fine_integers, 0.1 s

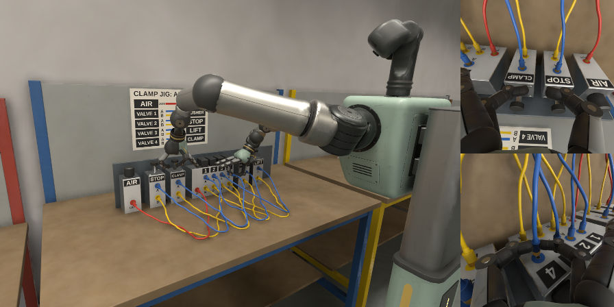R 691 147 95, 6 56 -82, -2 83 56, 6, tips 0 -15 127, 23 103 128, 0 9 130, -23 104 128. L 683 459 185, 38 0 -92, 0 100 0, 24, tips 0 22 129, 23 -103 129, 0 -20 131, -23 -103 129. Base. Camera -341 860 527, 80 -54 -25, -55 -83 4
69125,14739,9525,17,29457,9082,618,0,-1473,12720,2303,10339,12812,0,915,12959,-2303,10364,12825,68251,45943,18513,-56,27508,-38,2437,0,2161,12862,2303,-10271,12892,0,-2046,13054,-2303,-10263,12921,0,0,0

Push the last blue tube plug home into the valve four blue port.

69517,14803,9525,6,29481,9086,0,0,218,11649,2303,10371,12739,0,-1731,10851,-2303,10358,12832,68196,45964,18535,-55,27504,-43,2422,0,2208,12876,2303,-10290,12905,0,-2106,13070,-2303,-10257,12881,-36,-5,0
